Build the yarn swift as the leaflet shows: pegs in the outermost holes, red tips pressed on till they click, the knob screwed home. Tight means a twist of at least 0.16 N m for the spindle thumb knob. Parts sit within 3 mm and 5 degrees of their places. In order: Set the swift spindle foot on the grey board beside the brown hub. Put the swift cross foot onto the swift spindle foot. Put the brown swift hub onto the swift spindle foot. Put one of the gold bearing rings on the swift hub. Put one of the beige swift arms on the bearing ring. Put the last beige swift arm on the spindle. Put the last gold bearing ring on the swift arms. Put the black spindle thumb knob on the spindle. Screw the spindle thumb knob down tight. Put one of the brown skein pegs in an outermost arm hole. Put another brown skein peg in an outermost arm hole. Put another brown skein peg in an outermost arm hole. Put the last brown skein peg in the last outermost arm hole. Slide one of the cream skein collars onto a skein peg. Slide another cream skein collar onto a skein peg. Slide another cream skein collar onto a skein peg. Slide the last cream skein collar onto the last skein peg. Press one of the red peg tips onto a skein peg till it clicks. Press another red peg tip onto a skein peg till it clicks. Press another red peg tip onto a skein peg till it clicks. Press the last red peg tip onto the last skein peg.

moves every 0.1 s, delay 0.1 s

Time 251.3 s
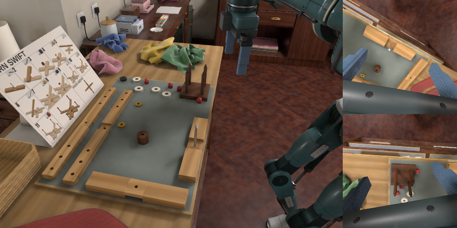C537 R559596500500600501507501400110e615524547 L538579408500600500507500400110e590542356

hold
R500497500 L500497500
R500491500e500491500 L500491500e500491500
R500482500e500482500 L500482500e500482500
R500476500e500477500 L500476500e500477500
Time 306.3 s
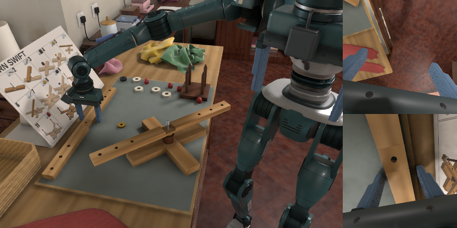C537 R424659455500600501402499521056e488580486 L545561336500600500574500433110e618523334

R500500500500500500460
R500500500500500500462
hold
hold
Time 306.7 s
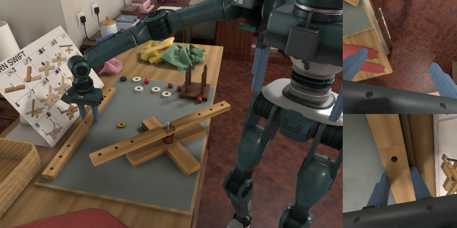C537 R424659455500600501402499521035e488580486 L545561336500600500574500433110e618523334

hold
R502491499
R505481498500498500500
R514467495500495500500
R524457491500492500500
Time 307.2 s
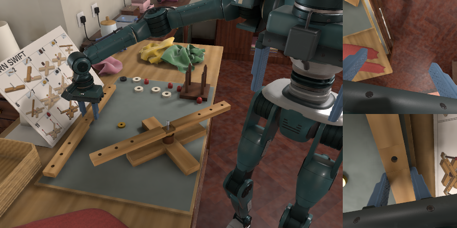C537 R425654454499600501402499519035e488579488 L545561336500600500574500433110e618523334

R534454487500489500500
R542458484499487499500e505479529
R550468480499484499500e505483523
R556479478500482499500e505489517
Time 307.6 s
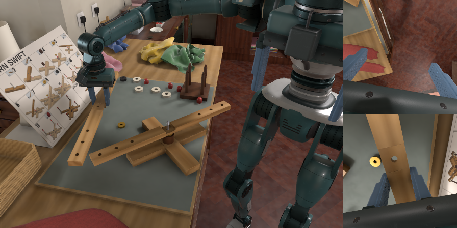C537 R440636448499600501400499502035e490570502 L545561336500600500574500433110e618523334

R560487477500480499500
R562491476500480499500
R562492476500480499500
R561493475500480499500
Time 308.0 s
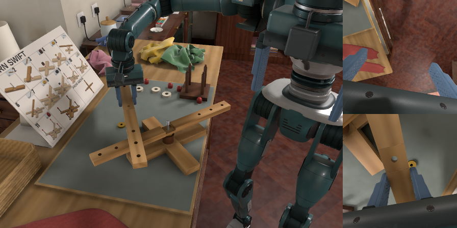C537 R466630437499600501404499474035e491567507 L545561336500600500574500433110e618523334

R557497477500481499500
R550502480500483499500
R535509486500489499500
R519513492499494499500
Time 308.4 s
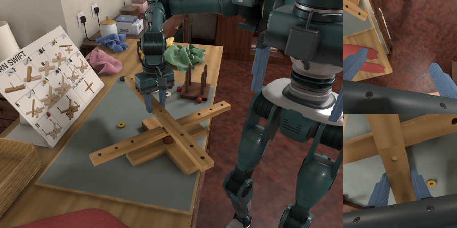C537 R488630428499600501414500449035e490570503 L545561336500600500574500433110e618523334

R508509496499497499500
hold
R501499499
hold
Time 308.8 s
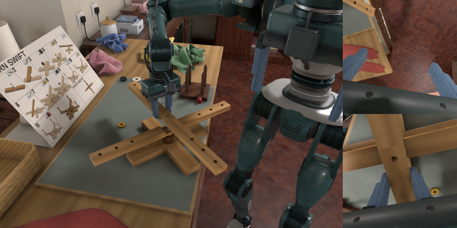C537 R491633427500600501416500446035e490572501 L545561336500600500574500432110e618523334

hold
R500501499
R501504498
R502508498e499500498
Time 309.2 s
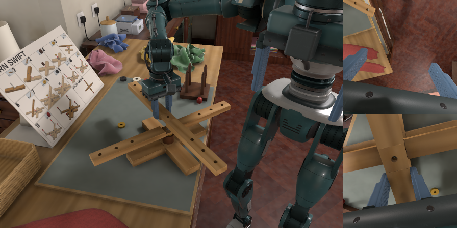C537 R491633426500600500416500446035e490572501 L545561336500600500574500433110e618523334

R502511499e499499498
R500512500e500502499
R500516500
R500515501
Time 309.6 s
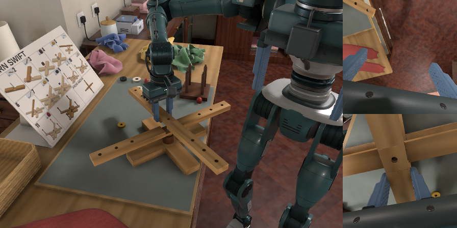C537 R492636426500600499416499446036e490572501 L546560336500600500574500433110e618523334

R500511501
hold
hold
R500502501501500500500
R500497500500500500500
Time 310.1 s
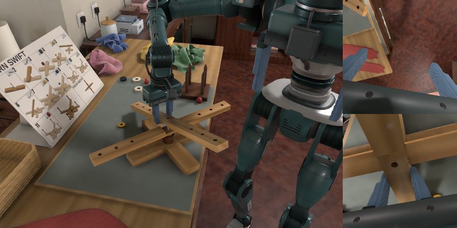C537 R492638426500600499416499446035e490572501 L546560336500600500574500433110e618523334

R500494500501500501500
R500492501503500502500
R499493502507500504500
R498494502510500506500
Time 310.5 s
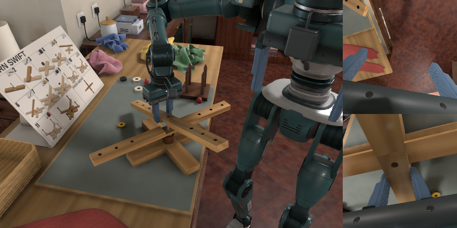C537 R492636426499600501416499446035e489572500 L545561336500600500574500433110e618523334

R498495502512500508500
R498496502512500508500
R499498502510500506500
R499498501507500504500
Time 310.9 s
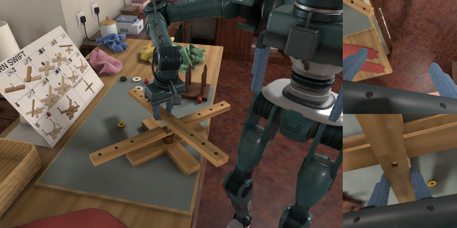C537 R491634427488598518416500446035e487574491 L545561336500600500574500433110e618523334

R500499501504500502500
hold
hold
R500501499500500500500
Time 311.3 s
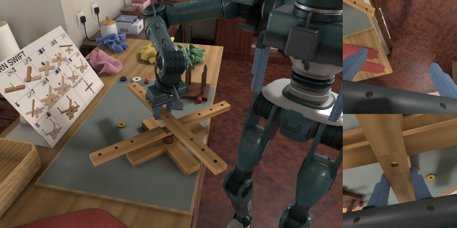C537 R491634427484596525416500446035e487575487 L545561336500600500574500432110e618523334

R500503499
R500507500
R500510500
R501512500
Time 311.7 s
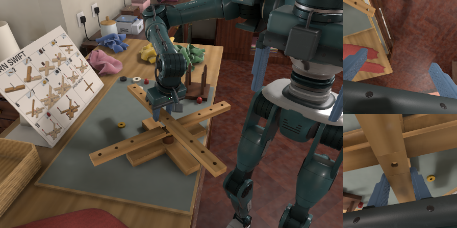C537 R491636427484595525416500446035e487576487 L545561336500600500574500433110e618523334

R501511499
R500507499
R500502500
hold
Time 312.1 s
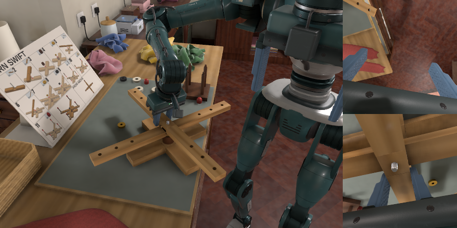C537 R491640427484595525416500446035e487578486 L545561336500600500574500433110e618523334

hold
R500502500
R500505500
R500506500
R500505500
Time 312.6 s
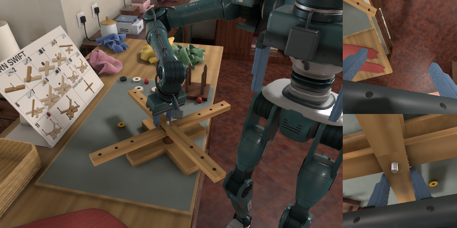C537 R491641427484595525416500446035e488578486 L545561336500600500574500433110e618523334

R500504500
hold
hold
hold
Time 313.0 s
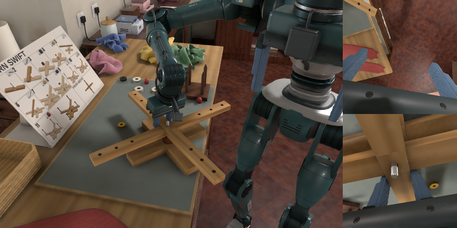C537 R491643427484595525416500446035e488579486 L545561336500600500574500433110e618523334

R501501499
R500503500500501500515
hold
R500501500500500500500
hold
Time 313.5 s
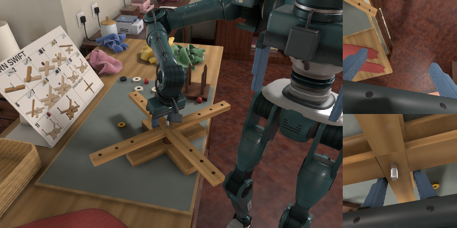C537 R491644427484595525415500447050e488579486 L545561336500600500574500433110e618523334

hold
hold
R500491500
R498483501499499499500
R490479505496498497500
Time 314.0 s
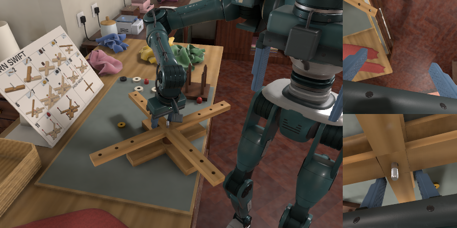C537 R491643427484595526415500447050e488579486 L545561336500600500574500433110e618523334

R480479510492497494500
R468486515486494490500e506475544
R458495519481491486500e512476550
R453502522480490484500
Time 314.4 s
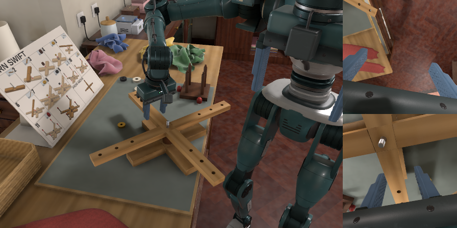C537 R483635431492599513419501442050e489571498 L545561336500600500574500433110e618523334

R453507523481491484500
R457518520482492485500
R463528517484492487500
R473531513488494490500
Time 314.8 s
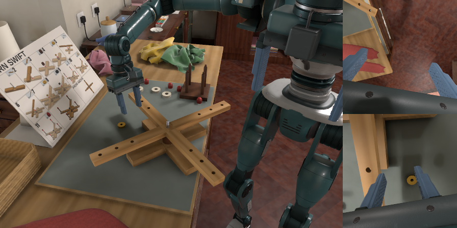C537 R463638441515598486427501432050e493567511 L545561336500600500574500433110e618523334

R482527509492496493500
R491517505
R497506502
hold
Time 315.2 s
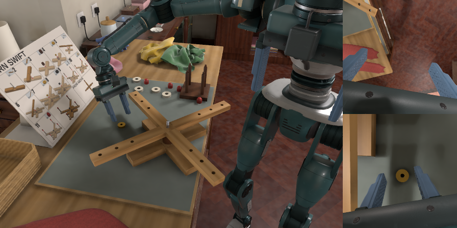C537 R455649445527593475431500427050e492573506 L545561336500600500574500433110e618523334

hold
R500506500
R499512500
R500516500
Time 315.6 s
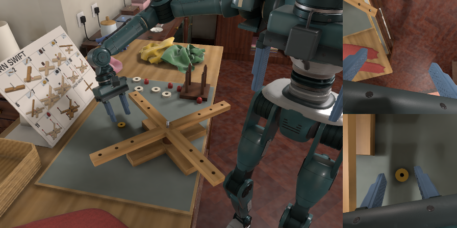C537 R454650445527593475431500427050e492573506 L545561336500600500574500433110e618523334

R500516500
R500514500
R500511500
R500507500
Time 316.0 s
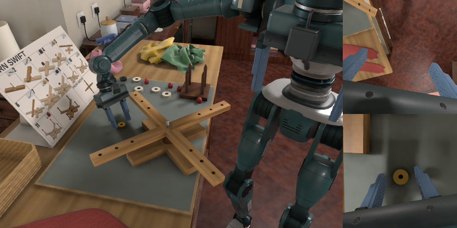C537 R454657445527593475431500427050e492576504 L545561336500600500574500433110e618523334

hold
hold
R500499500500500500460
R500499500500500500460
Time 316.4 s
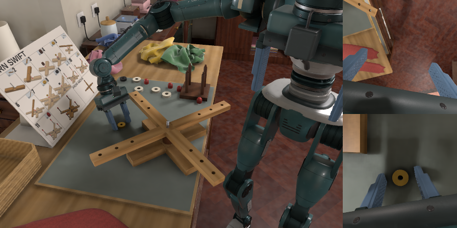C537 R454658445527593475431500427050e492577503 L545561336500600500574500433110e618523334

R500500500500500500460
R500500500500500500462
hold
hold
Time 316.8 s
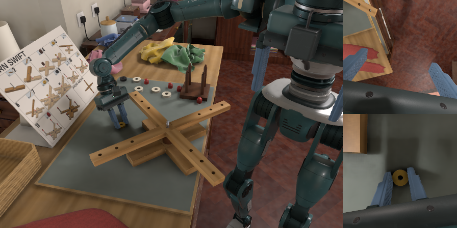C537 R454658445527593475431500427027e492577504 L545561336500600500574500433110e618523334

hold
hold
R501493499
R503485498
R510474494
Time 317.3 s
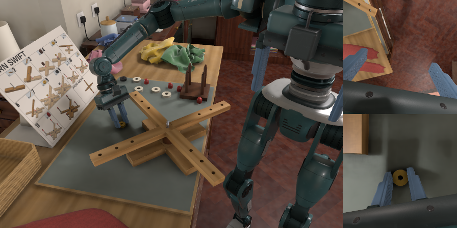C537 R455656445527593475431500427026e492576504 L545561336500600500574500433110e618523334

R518467490
R526463485500499500500
R532463481
R537468477500499499500
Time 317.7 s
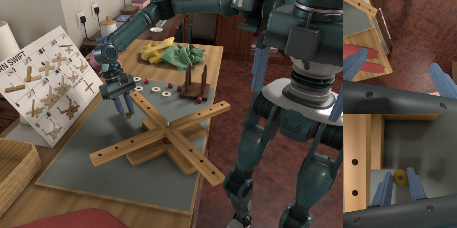C537 R463642440526593475432500427026e493570509 L545561336500600500574500433110e618523334

R541473475500499499500
R543478474500498499500e498495498
R544482473e496497493
R543488473
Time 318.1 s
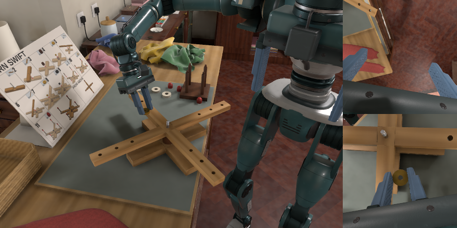C537 R481631429527593475433500426026e493567511 L545561336500600500574500433110e618523334

R540493476
R529499482500499500500
R517505490
R507505496
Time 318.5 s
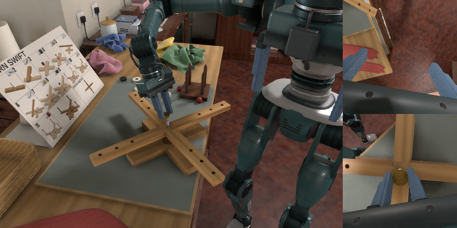C537 R495629419527593476434500425026e491569507 L545561336500600500574500433110e618523334

R502502499
hold
hold
R500502500
R500505499
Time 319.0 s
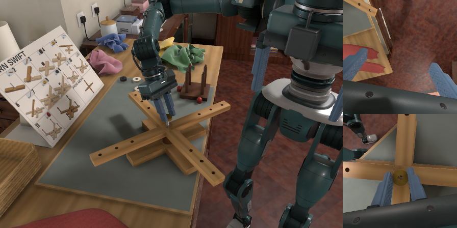C537 R496630419528593476434500425026e491569506 L545561336500600500574500432110e618523334

R500509499
R500512499
R501513500
R501512500
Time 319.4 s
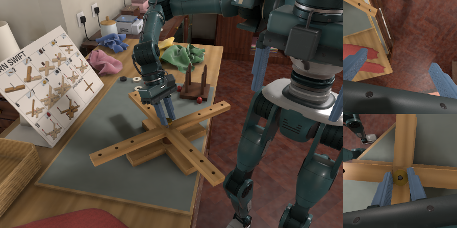C537 R496634418528593476434500425026e491571505 L545561336500600500574500433110e618523334

R500507500
hold
hold
R500503500
R500506500500500500516
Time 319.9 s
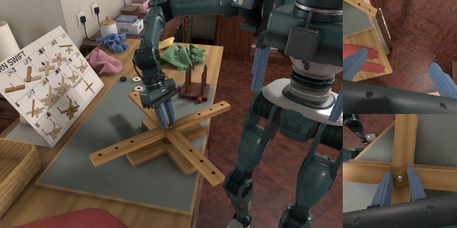C537 R497637418528593476434500425026e491572505 L545561336500600500574500433110e618523334

hold
hold
hold
hold
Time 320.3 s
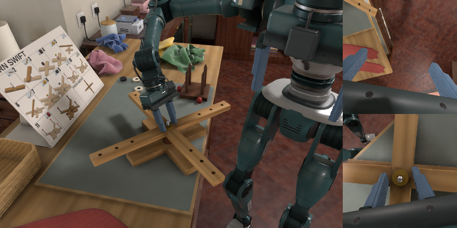C537 R497639418528593476434500425042e491572504 L545561336500600500574500433110e618523334

hold
R499492502500499500500
R497485506500497500500
R492482517501491501500
R487484530501485502505
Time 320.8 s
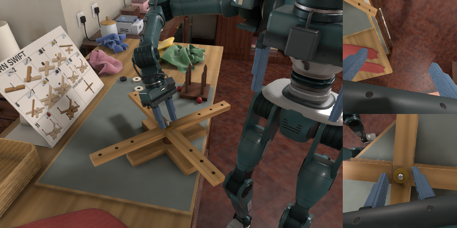C537 R496635419528593476435500424042e491571506 L545561336500600500574500433110e618523334

R480491544502478504500
R476498553502472505500
R474503557502470505500
R473505558502469505500
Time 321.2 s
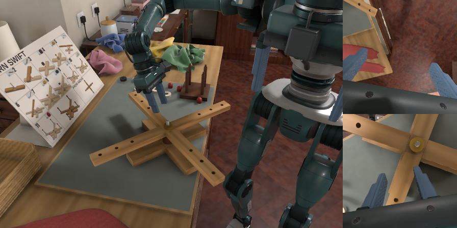C537 R488631437529595487462499408047e495565514 L545561336500600500574500433110e618523334

R472505558501469506500
R472505558500469506500
R472505557500469506500
R472506556500469506500
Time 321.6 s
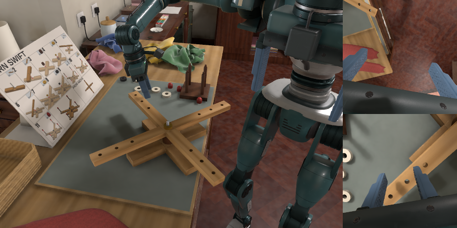C537 R477633462524597501506499400047e501559524 L545561336500600500574500433110e618523334

R472508555499470506500
R472510555498470506500
R472513554497470505500e512492512
R473516553497470505500
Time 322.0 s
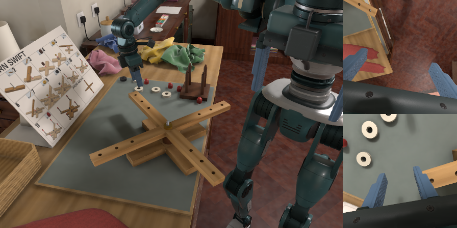C537 R465636486513599508549500413047e507552530 L545561336500600500574500433110e618523334

R473518552496470505500
R473519553496471504500
R473518552496471504500
R474517549496471503500
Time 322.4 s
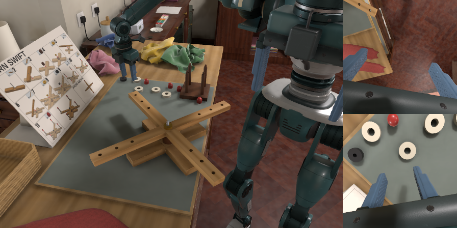C537 R454643509505600506581500442047e510550533 L545561336500600500574500433110e618523334

R478515542496475503500
R483512532497481502500
R490506517498489501500
hold
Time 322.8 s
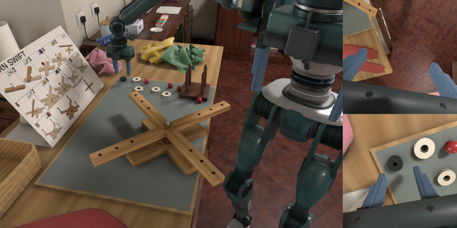C537 R445649528500600501596500474047e508554531 L545561336500600500574500433110e618523334

R500500500
hold
hold
R501502500501496500500
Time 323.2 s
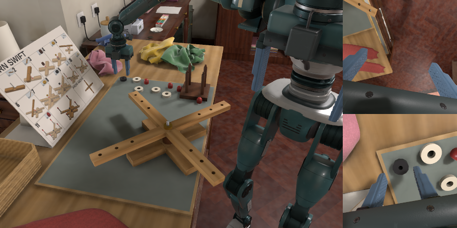C537 R444650529500600500597500477047e507554530 L545561336500600500574500433110e618523334

R501504500501491500500
R502506501500487500500
R502507501500486500500
R501510501500488500500
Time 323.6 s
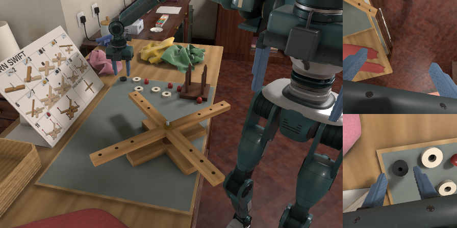C537 R444651529500600501599500489047e507555530 L545561336500600500574500433110e618523334

R500513500500492500500
R500514500
R500513500
R501508501
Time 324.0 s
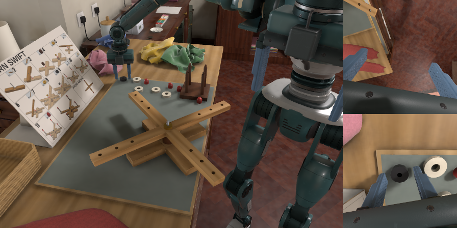C537 R444656530500600501600500501047e505557528 L545561336500600500574500433110e618523334

R500503500
hold
R500500500500500500460
R500500500500500500460
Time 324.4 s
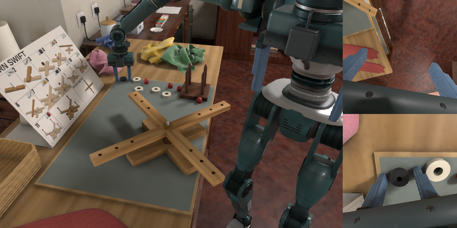C537 R444658530500600501600500501047e504558528 L545561336500600500574500433110e618523334

R500500500500500500460
R500500500500500500465
hold
hold
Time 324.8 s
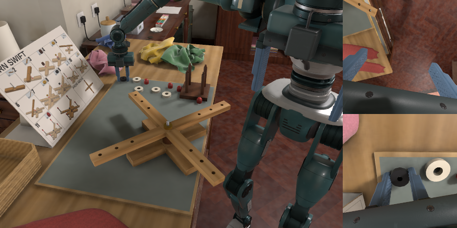C537 R444658530500600501600500501030e504558528 L545561336500600500574500433110e618523334

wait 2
R501493497500498500500
R504485492500495500500
R510479480500487500500
R517476467500479500500
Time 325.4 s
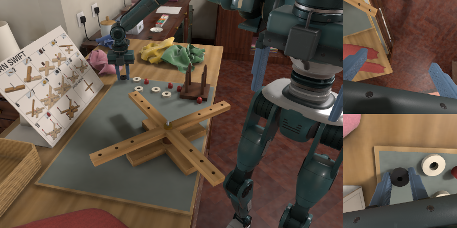C537 R446654527500600501600500507030e506556529 L545561336500600500574500433110e618523334

R521476455500472500500
R525477449500467500500
R526477446500465500500e509494507
R527477445500465499500e505499504
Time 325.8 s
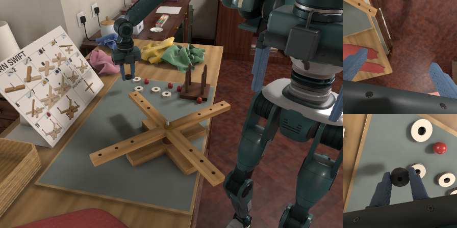C537 R455644508499600502588500548030e511549534 L545561336500600500574500433110e618523334

R527478445500465499500
R527481445500465499500
R527484444500465500500
R527487444499465500500
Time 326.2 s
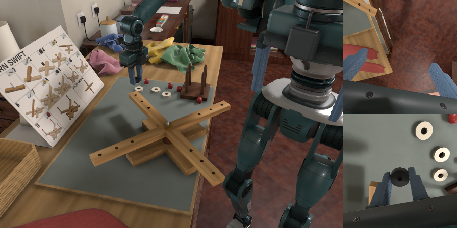C537 R466636484499600502552499585030e512549534 L545561336500600500574500433110e618523334

R527491443499464499500
R527493442500464499500
R527494442500464500500
R527494443500464500500
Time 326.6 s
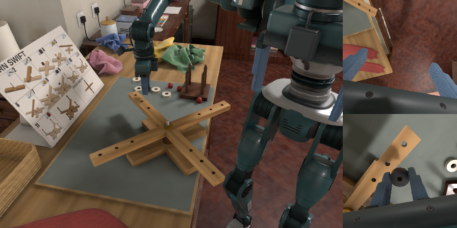C537 R477632458499600501501499600030e504555527 L545561336500600500574500433110e618523334

R527494443500464500500
R527494443500464500500e475522455
R526496446500465500500
R524498450500468500500
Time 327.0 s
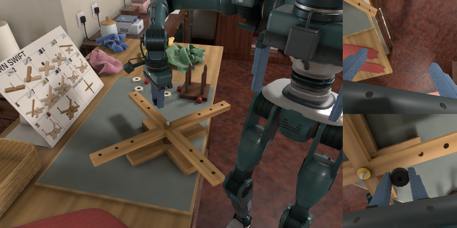C537 R489629434499600501449499586030e493566511 L545561336500600500574500433110e618523334

R518504463499477499500
R511507477499486499500
R505506490499493500500
hold
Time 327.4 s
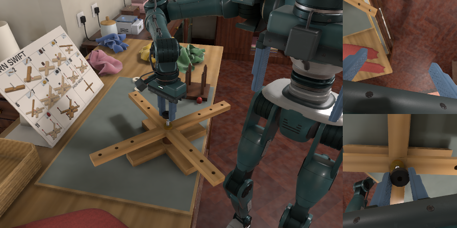C537 R495631420500600500425500567030e488572495 L545561336500600500574500433110e618523334

R500500500500500500500
hold
hold
R500502499
R500504499
